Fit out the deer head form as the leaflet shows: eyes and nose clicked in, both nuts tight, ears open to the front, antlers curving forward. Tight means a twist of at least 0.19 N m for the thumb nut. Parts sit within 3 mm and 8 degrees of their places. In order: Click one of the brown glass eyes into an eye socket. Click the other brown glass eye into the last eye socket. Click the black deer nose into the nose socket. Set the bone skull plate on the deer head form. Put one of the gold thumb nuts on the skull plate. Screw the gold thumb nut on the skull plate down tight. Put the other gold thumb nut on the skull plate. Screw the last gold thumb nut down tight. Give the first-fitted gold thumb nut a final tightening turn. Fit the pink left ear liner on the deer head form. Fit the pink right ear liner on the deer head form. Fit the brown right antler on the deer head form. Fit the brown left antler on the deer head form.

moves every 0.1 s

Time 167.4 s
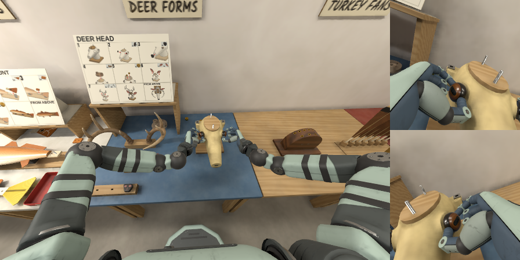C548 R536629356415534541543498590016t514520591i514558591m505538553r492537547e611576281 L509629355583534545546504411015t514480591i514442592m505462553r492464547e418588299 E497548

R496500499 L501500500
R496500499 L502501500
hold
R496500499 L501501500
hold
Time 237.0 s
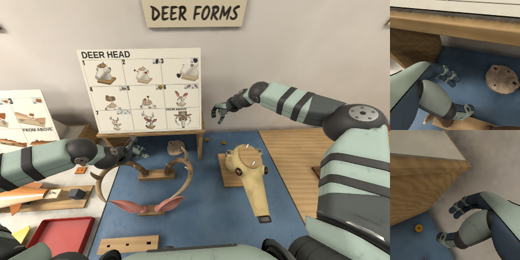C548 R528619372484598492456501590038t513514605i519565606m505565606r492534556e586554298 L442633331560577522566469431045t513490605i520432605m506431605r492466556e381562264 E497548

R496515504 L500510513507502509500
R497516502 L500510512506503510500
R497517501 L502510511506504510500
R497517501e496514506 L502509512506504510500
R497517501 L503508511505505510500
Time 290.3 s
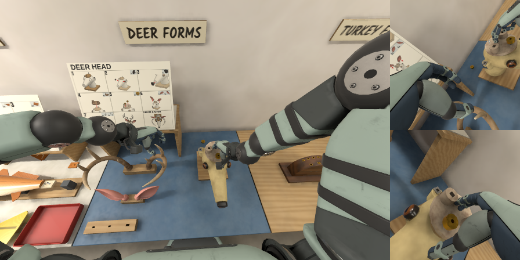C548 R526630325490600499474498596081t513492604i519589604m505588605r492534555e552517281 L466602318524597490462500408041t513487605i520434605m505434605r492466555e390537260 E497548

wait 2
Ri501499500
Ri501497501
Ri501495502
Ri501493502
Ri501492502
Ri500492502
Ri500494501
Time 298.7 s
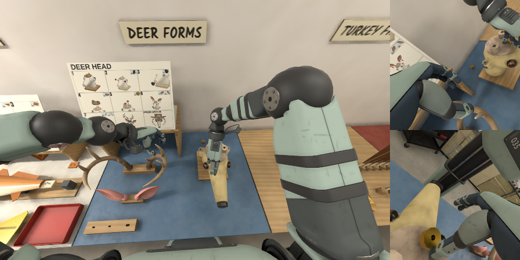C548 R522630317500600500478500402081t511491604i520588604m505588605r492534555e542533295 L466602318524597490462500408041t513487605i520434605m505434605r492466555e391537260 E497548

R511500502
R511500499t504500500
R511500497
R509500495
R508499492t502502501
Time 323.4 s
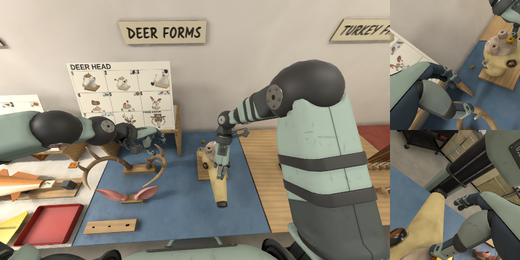C548 R527630312500600500477500403081t513495603i520588604m505588605r492534555e541530293 L466602318524597490462500408041t513487605i520434605m505434605r492466555e390537260 E497548

R494500493
R492500493
R492500494
R492500496
R491500498
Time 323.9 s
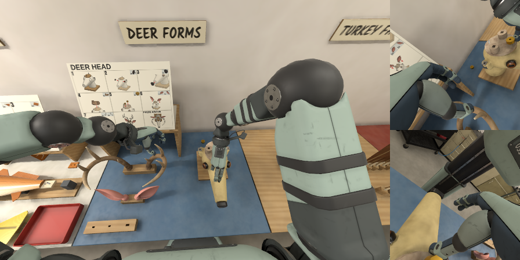C548 R524630310500600500478500403078t513497604i520588604m505588605r492534555e539530293 L466602318524597491462500408041t513487605i520434605m505434605r492466555e390537260 E497548

R491500500
R493499501
R495499502t499498500
R496500502t502496500
R497500503t503496500
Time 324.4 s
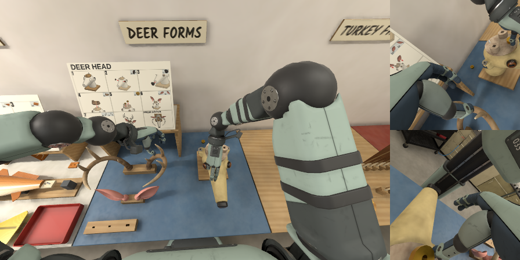C548 R520630311500600500478500402080t510495603i520588604m505588605r492534555e539531293 L466602318524597490462500408041t513487605i520434605m505434605r492466555e390537260 E497548

R498499505t503496500
R500499506
R501500507
R503500507t502494499
R505501507t503494498
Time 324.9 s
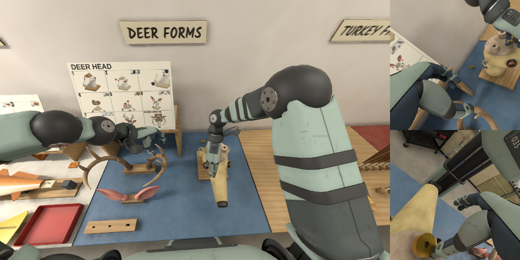C548 R520630315500600500478500402081t511492604i520588604m505588605r492534555e540533295 L466602318524597490462500408041t513487605i520434605m505434605r492466555e391537260 E497548

R506501505
R507500504
R507499502t505500500
R508500501
R508500500t504504501
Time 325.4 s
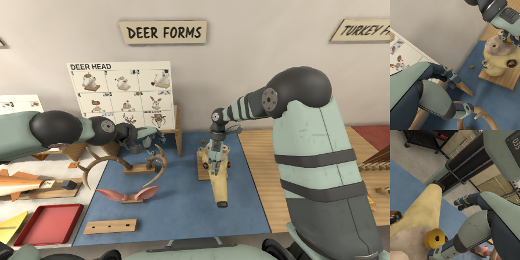C548 R523630317500600500478500402081t512489602i520588604m505588605r492534555e541534296 L466602318524597490462500408041t513487605i520434605m505434605r492466555e390537260 E497548

R509500499t504505501
R509500496t504506502
R509500494t504506501
R508500492
R506500491t503506501
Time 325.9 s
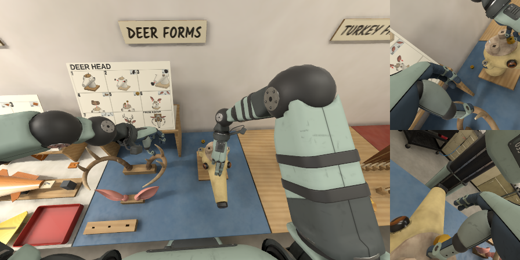C549 R526630316500600500478500402081t516492603i520588604m505588605r492534555e542533295 L466602318524597490462500408041t513487605i520434605m505434605r492466555e390537259 E497548

R504500490t501503500
R502499490t498503500
R500499491
R499500492t496501500
hold
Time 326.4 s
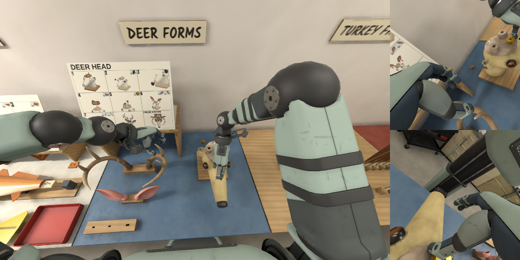C548 R527631312500600500478500403080t517495603i520588604m505588605r492534555e540531294 L466602318524597490462500408041t513487605i520434605m505434605r492466555e390537260 E497548

Rt495501500
hold
Rt494501500
hold
Rt494501500
Rt493501500
hold
Rt493501500
Rt493501500
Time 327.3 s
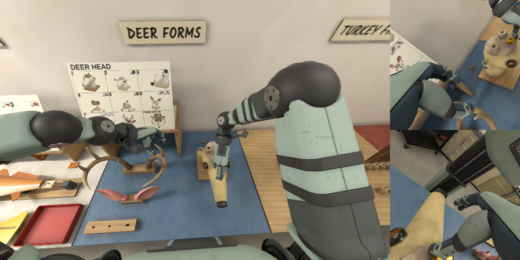C548 R527631312500600500477500403080t514495604i520588604m505588605r492534555e540531293 L466602318524597490462500408041t513487605i520434605m505434605r492466555e390537260 E497548

Rt493501500
hold
hold
Rt492501499
hold
hold
hold
hold
hold
Rt492501500
R498499499
hold
Rt491501499
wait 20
Rt491502499
hold
hold
hold
hold
hold
hold
hold
Rt491501500
hold
hold
hold
hold
hold
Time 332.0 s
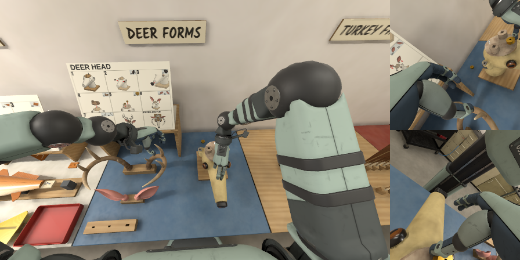C548 R527631312500600500477500403079t513496604i520588604m505588605r492534555e540531293 L466602318524597490462500408041t513487605i520434605m505434605r492466555e390537260 E497548

hold
Rt491502499
hold
Rt491501499
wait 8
Rt492501499
hold
Rt492502499
hold
hold
R495499497
R493499494
R491499494t491502500
R490499496
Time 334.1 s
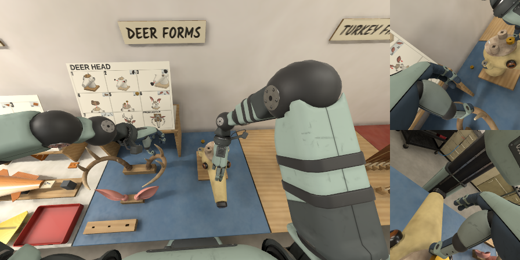C548 R525631311500600500477500403078t514497604i520588604m505588605r492534555e539530293 L466602318524597490462500408041t513487605i520434605m505434605r492466555e390537260 E497548

R490500498
R491500500t494498499
R494500502t498498499
R496499502t503496500
R497499502t506494500
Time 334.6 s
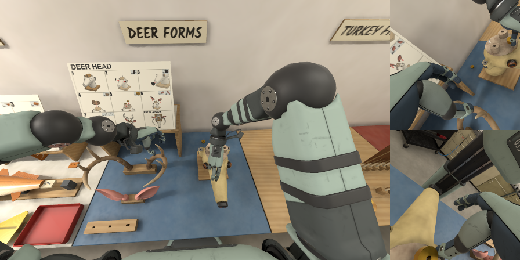C548 R522630311500600500478500402078t506497603i520588604m505588605r492534555e539531293 L466602318524597490462500408041t513487605i520434605m505434605r492466555e391537260 E497548

R497499503t506494500
R499499505t506493499
R500499507t505492498
R502499508
R504499508t504490497
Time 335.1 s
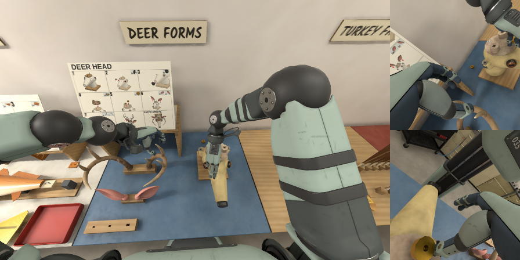C548 R520630314500600500478500402079t511496604i520588604m505588605r492534555e540533295 L466602318524597490462500408041t513487605i520434605m505434605r492466555e391537260 E497548

R507499506t505491497
R509500504t507493498
R509500502t505497499
R509500501t504501500
R509500498t505506502
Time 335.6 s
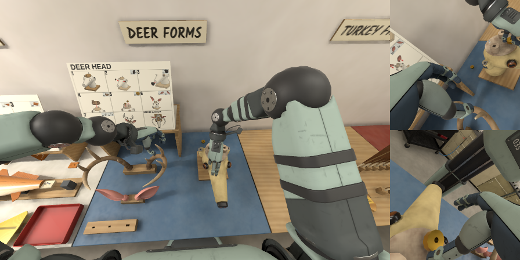C548 R523630316500600500478500402081t513487601i520588604m505588605r492534555e541533295 L466602318524597490462500408041t513487605i520434605m505434605r492466555e391537259 E497548

R509500496t504506502
R508499494t505508503
R507500493t508509503
R506500490t506510502
R505500489
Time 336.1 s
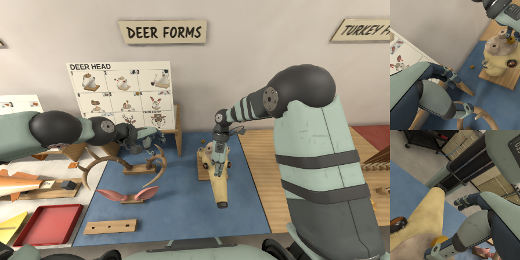C549 R526630315500600500478500402081t518489602i520588604m505588605r492534555e541532294 L466602318524597490462500408041t513487605i520434605m505434605r492466555e390537259 E497548

R502500490t500509502
R499500491t497505501
R497499493t496501500
R497499494t494500500
R496499495t493499499
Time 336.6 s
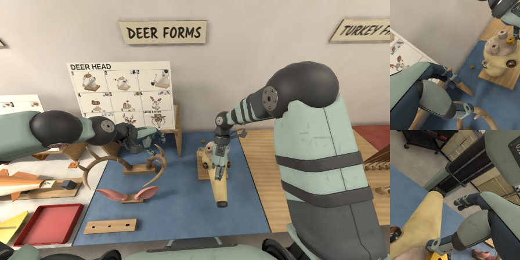C548 R525630312500600500478500403078t520497604i520588604m505588605r492534555e539531293 L466602318524597490462500408041t513487605i520434605m505434605r492466555e390537260 E497548

R495500495t492500499
R494499496t490500499
R493499498t490500499
R492499501t490499499
R493500503
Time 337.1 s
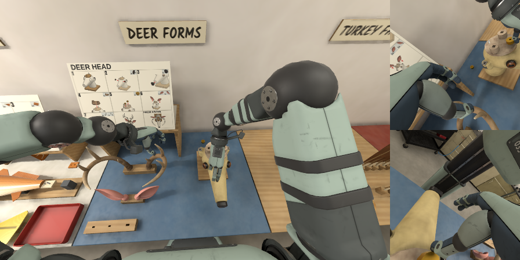C548 R522630311500600500478500403076t512499603i520588604m505588605r492534555e538531293 L466602318524597491462500408041t513487605i520434605m505434605r492466555e390537260 E497548

R495500505t495498500
R497500505t499498500
R499500504t503496501
R501500504t505495501
R502499505t505495501
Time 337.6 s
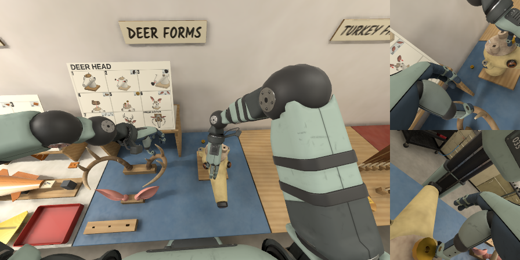C548 R520630313500600500478500402080t509496604i520588604m505588605r492534555e539532294 L466602318524597490462500408041t513487605i520434605m505434605r492466555e390537260 E497548

R503499505t506496500
R506500505t506494498
R508500504t506494498
R509500503t507494498
R510499501
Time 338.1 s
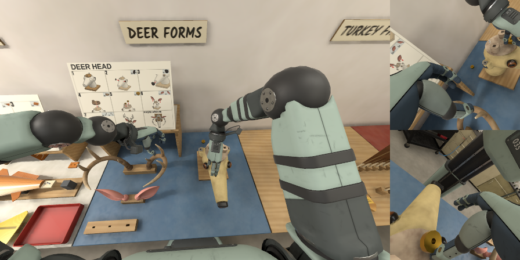C548 R522630316500600500479500402081t509491603i520588604m505588605r492534555e541533295 L466602318524597490462500408041t513487605i520434605m505434605r492466555e391537260 E497548

R510499499t509499500
R509500497t509502501
R508500494t509504501
R507500492t507506501
R505500491t503508502
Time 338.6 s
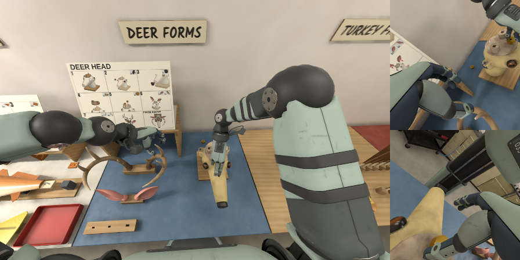C549 R525630315500600500478500402081t520489602i520588604m505588605r492534555e541532294 L466602318524597490462500408041t513487605i520434605m505434605r492466555e390537259 E497548

R503499491t499508502
R501499492t496507502
R500500492t495505501
R498500493t495502500
R497499494t493500499
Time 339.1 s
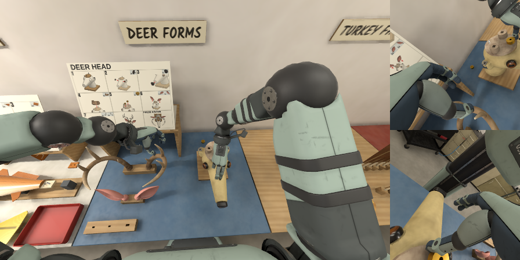C548 R526630312500600500478500403078t520497604i520588604m505588605r492534555e539531293 L466602318524597490462500408041t513487605i520434605m505434605r492466555e390537260 E497548

R496499495t492500499
R495499496
R493499497t491499499
R492499499t491499499
R492499501t491498499
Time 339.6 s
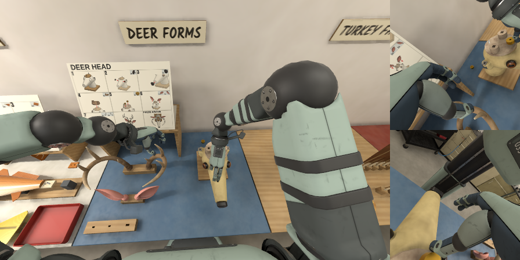C548 R523630310500600500478500403076t515499604i520588604m505588605r492534555e538530293 L466602318524597490462500408041t513487605i520434605m505434605r492466555e390537260 E497548

R493500503
R495500504t497498500
R498500504t501497501
R500500504t504496501
R500500504t504495501
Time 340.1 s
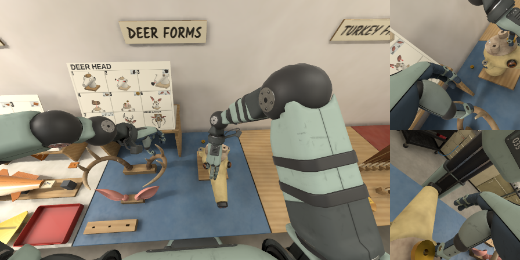C548 R520630312500600500478500402078t509497604i520588604m505588605r492534555e539532294 L466602318524597490462500408041t513487605i520434605m505434605r492466555e390537260 E497548

R502500505t505494500
R504500506t505492498
R506500507
R508500505t506491497
R510500503
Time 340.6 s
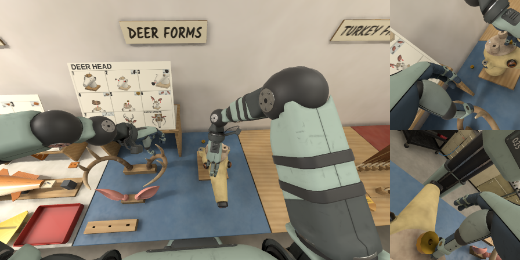C548 R521630315500600500479500402081t509492603i520588604m505588605r492534555e540533295 L466602318524597490462500408041t513487605i520434605m505434605r492466555e391537260 E497548

R511499501t508494498
R511499499t509497500
R510500497t509500501
R508500495t507504502
R506500494t504506502
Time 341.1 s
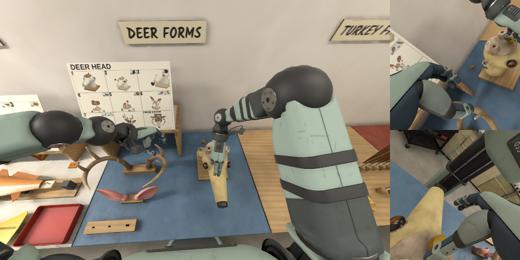C548 R525630316500600500478500402081t517484601i520588604m505588605r492534555e540533295 L466602318524597490462500408041t513487605i520434605m505434605r492466555e390537260 E497548

R505500493t502507502
R504500493t499508503
R503500492t497507502
R503500491t496506502
R502499489t496504501
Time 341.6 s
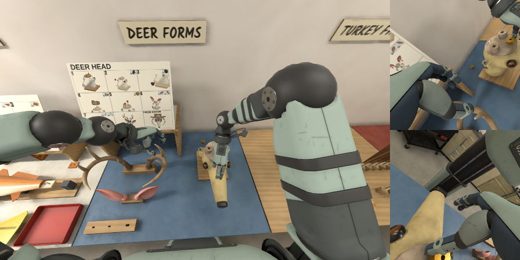C548 R527630312500600500478500402081t518493604i520588604m505588605r492534555e539531293 L466602318524597490462500408041t513487605i520434605m505434605r492466555e390537260 E497548

R501499488t496502500
R501499492t497498500
R501500496
Rt498497499
hold
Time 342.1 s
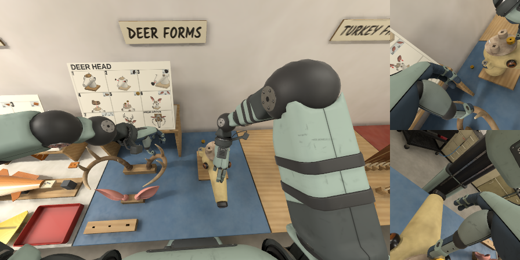C548 R527630309500600500478500402081t513492604i520588604m505588605r492534555e538530292 L466602318524597490462500408041t513487605i520434605m505434605r492466555e390537260 E497548

hold
hold
R496498498e504500501
R492497498
R490497499
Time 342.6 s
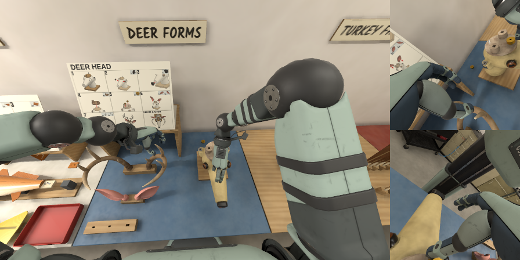C548 R525630309500600499478500403081t516492604i520588604m505588605r492534555e539529292 L466602318524597490462500408041t513487605i520434605m505434605r492466555e390537260 E497548

R490498501
R490498503t494498499
R491499505t493497499
R494499507t492495498
R496499507
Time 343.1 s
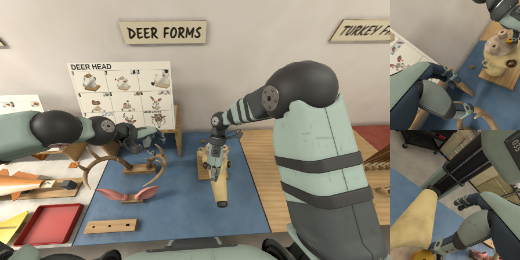C548 R521630311500600499478499403078t514497605i520588604m505588605r492534555e539531293 L466602318524597491462500408041t513487605i520434605m505434605r492466555e390537260 E497548

R498500508t494491496
R500500508
R502500508t499497498
R504499506t502500501
R506499504t503502502
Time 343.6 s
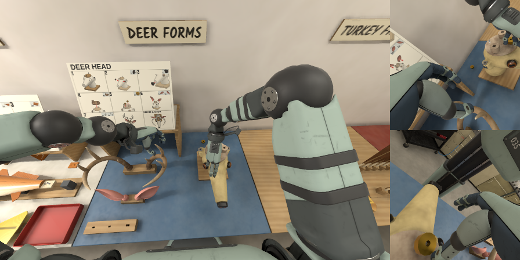C548 R520629315500600500478500402081t508490601i520588604m505588605r492534555e540533295 L466602318524597490462500408041t513487605i520434605m505434605r492466555e390537259 E497548

R507500503t503502502
R507500502t503502502
R508500501t505501501
R509500500t507501501
R510500498t508502501
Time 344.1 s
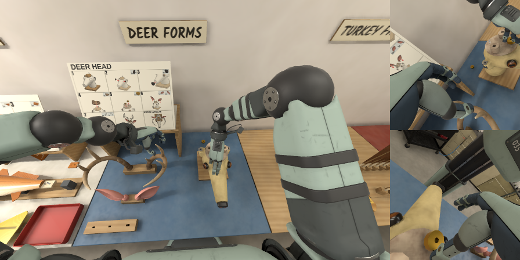C548 R524630317500600500478500402081t509490603i520588604m505588605r492534555e542533295 L466602318524597490462500408041t513487605i520434605m505434605r492466555e391537259 E497548

R510500495t508503501
R509500492t508504501
R506500490
R503499490t502505501
R501499491t501504501
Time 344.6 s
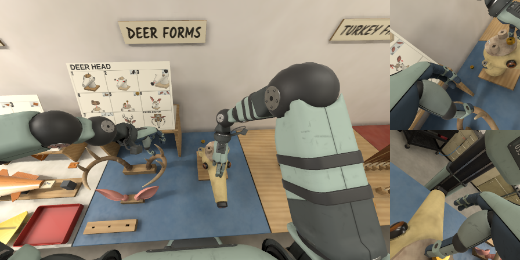C548 R526630314500600500478500402081t518492603i520588604m505588605r492534555e541531294 L466602318524597490462500408041t513487605i520434605m505434605r492466555e390537259 E497548

R500499491t499503501
R498500492t498503500
R497500493t497502500
R495500494t496501499
R494499495t495500500
